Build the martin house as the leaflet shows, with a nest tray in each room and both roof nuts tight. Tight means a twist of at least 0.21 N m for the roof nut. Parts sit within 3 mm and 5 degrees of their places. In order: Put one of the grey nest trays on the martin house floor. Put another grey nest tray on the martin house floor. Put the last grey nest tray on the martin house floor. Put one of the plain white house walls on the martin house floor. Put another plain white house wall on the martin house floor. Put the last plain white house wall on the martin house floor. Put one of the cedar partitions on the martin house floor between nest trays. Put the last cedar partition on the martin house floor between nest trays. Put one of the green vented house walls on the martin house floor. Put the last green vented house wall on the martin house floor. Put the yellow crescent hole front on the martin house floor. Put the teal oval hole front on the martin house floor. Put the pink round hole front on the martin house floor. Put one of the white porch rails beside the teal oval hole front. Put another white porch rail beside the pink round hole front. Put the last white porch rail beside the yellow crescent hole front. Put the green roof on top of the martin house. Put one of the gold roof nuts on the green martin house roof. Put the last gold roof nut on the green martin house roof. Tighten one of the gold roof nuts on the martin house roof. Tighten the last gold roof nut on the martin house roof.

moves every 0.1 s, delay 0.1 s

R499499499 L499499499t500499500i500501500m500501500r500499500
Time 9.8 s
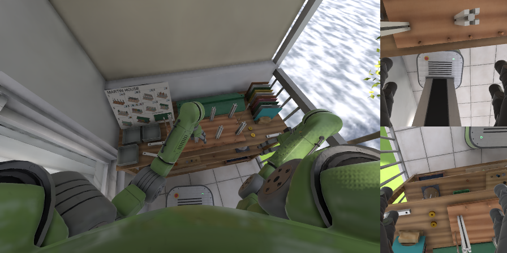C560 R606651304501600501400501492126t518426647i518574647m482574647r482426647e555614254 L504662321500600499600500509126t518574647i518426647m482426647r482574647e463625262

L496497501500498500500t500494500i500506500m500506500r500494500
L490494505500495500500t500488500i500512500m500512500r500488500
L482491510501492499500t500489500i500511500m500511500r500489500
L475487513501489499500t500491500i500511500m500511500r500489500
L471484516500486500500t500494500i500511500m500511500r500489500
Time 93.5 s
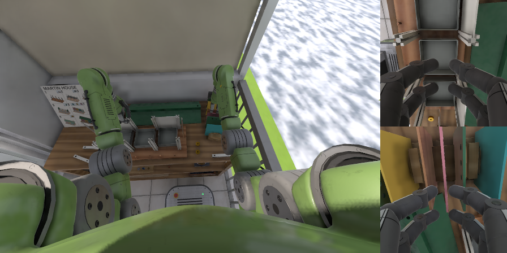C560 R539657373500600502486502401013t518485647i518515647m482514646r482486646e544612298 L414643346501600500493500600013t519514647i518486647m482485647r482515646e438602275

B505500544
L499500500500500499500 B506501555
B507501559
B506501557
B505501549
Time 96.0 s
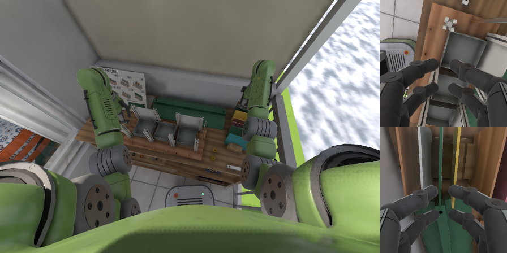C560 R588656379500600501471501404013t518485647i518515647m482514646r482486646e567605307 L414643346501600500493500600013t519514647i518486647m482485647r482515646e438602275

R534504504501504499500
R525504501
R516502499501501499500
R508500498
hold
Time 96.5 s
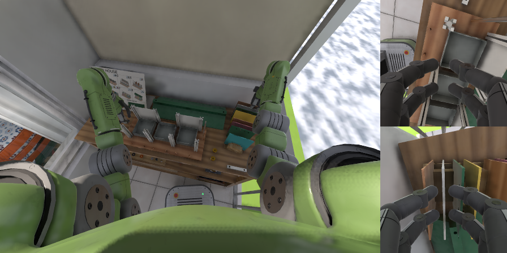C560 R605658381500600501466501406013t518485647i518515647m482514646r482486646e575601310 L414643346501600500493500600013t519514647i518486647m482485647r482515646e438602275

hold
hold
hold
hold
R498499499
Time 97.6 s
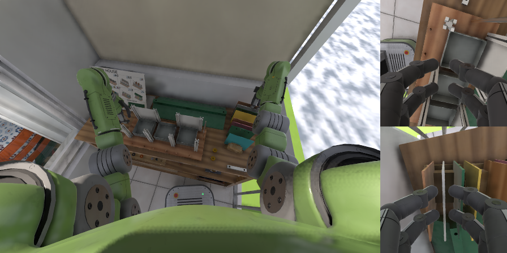C560 R605659381501600501466502406013t518485647i518515647m482514646r482486646e575602310 L414643346501600500493500600013t519514647i518486647m482485647r482515646e438602275

R501508497
R500508498
R499509499
R499509499
R499509499
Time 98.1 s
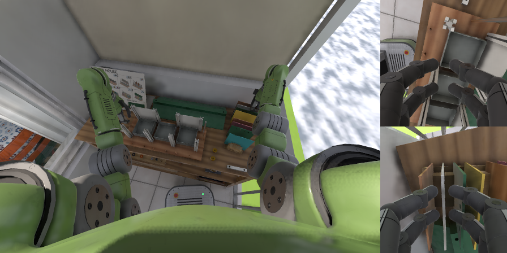C560 R606663380501600501465501406013t518485647i518515647m482514646r482486646e575603310 L414643346501600500493500600013t519514647i518486647m482485647r482515646e438602275

R498509499
R499505499
hold
R499500498
Rt500504500i500497500m500498500r500502500
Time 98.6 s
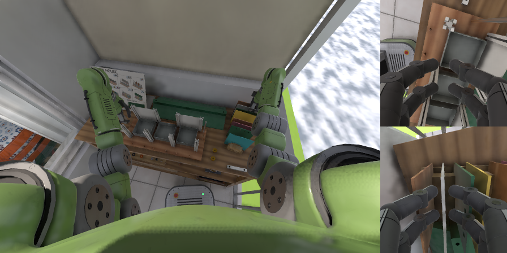C560 R606667381501600501465502406013t518485647i518514647m482514646r482486646e575605310 L414643346501600500493500600013t519514647i518486647m482485647r482515646e438602275

Rt500506500i500495500m500496500r500505500
Rt500506500i500495500
Rt500506500i500495500m500496500r500505500
Rt500505500i500495500m500496500r500505500
Rt500501499i500499500m500496500r500505500
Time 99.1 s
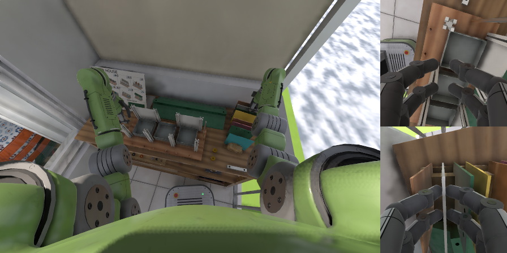C560 R606667381501600501465501406001t518492647i518510647m482510646r482491647e575605310 L414643346501600500493500600013t519514647i518486647m482485647r482515646e438602275

R500499498t500506497i500492496m500494497r500506497
Rt500515492i500479489m500481490r500518490
Rt500524486i500468480m500470481r500529480
Rt500525485i500466478m500468479r500532479
Rr500531480
Rm500469480r500530480
R500498499
R500494500
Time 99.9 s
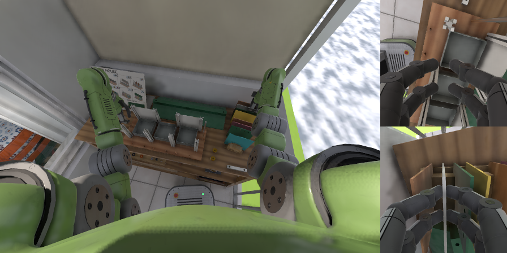C560 R606667380501600501465502406000t518495646i518508646m482508645r482494645e575605310 L414643346501600500493500600013t519514647i518486647m482485647r482515646e438602275

R500489500
R500482499
R500478498
R500479498
R500483498
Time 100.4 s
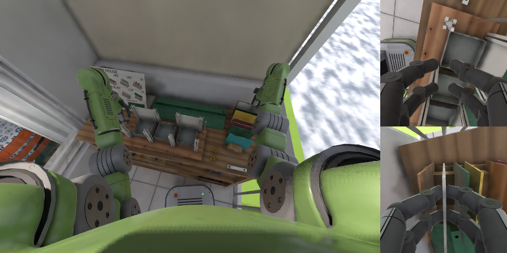C560 R606660381501600502465502406000t518495646i518508646m482508645r482494645e575603310 L414643346501600500493500600013t519514647i518486647m482485647r482515646e438602275

R500490499
R499496499
hold
hold
R497493499
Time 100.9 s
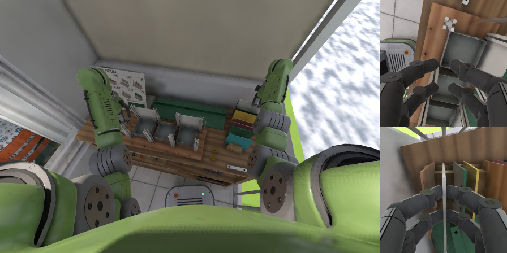C560 R606656381501600501465502406000t518495646i518508646m482508645r482494645e575601310 L414643346501600500493500600013t519514647i518486647m482485647r482515646e438602275

R494486501
R485482505500499501500
R476482508500498501500
R465482511501498500500
R457482513501498500500
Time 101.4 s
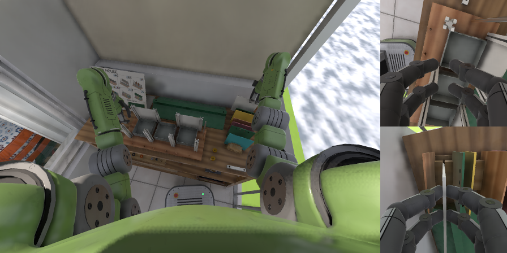C560 R598649384500600502467502406000t518495646i518508646m482508645r482494645e573598312 L414643346501600500493500600013t519514647i518486647m482485647r482515646e438602275

R453483512500497500500
R451484510500496500500
R449485508501496501500
R449486506501497501500
R449487503500498500500
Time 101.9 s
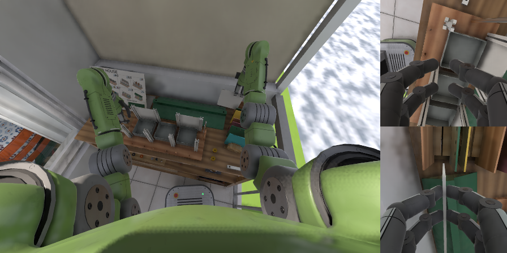C560 R572641390500600503472503404000t518495646i518508646m482508645r482494645e561595315 L414643346501600500493500600013t519514647i518486647m482485647r482515646e439602275

R449487499500498500500
R449487496500498501500
R450487494500498501500
R450487492500498500500
R450487490
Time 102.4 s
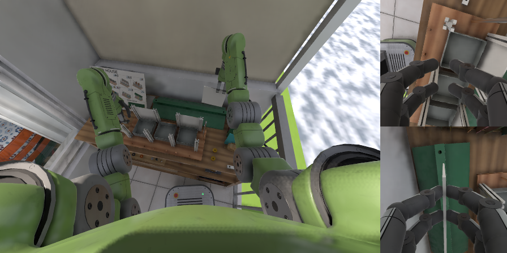C560 R544634390500600503476503403000t518495646i518508646m482508645r482494645e548593315 L414643346501600500493500600013t519514647i518486647m482485647r482515646e439602275

R449487490499499501500t500523486i500466477r500530481
R448487491499499501500
R449487490
R449488488500499500500
R448488487499498500500
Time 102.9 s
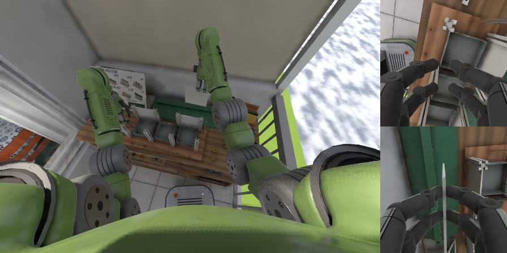C560 R513627384501600503478503402000t518495646i518508646m482508645r482494645e531588313 L414643346501600500493500600013t519514647i518486647m482485647r482515646e439602275

R449489488
R450489488500499501500
R451490486500499501500
R453492485
R456496484500499500500
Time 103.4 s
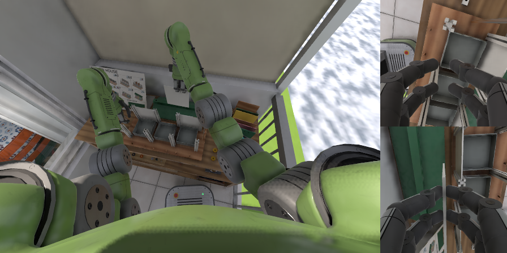C560 R485622378501600502480502402000t518495646i518508646m482508645r482494645e517583312 L415643346501600500493500600013t519514647i518486647m482485647r482515646e439602275

R463502484499498500500
R470507484
R480509487
R490509490
R497505494
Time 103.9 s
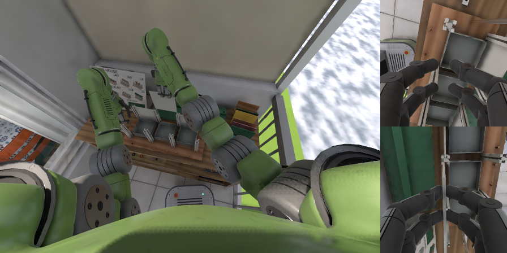C560 R471625371501600500482501402000t518495646i518508646m482508645r482494645e510584310 L415643346502600500493500600013t519514647i518486647m482485647r482515646e439602275

hold
hold
hold
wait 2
R503498498
hold
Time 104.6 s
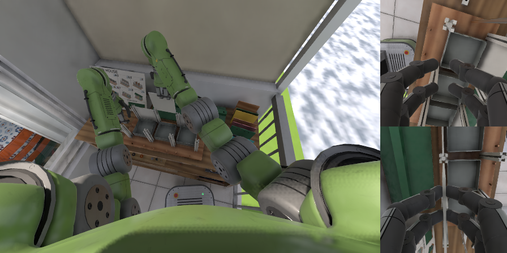C560 R470626371501600501482501402000t518495646i518508646m482508645r482494645e509585310 L415643346502600500493500600013t519514647i518486647m482485647r482515646e439602275

R503499498
hold
hold
R502500498
R503501497
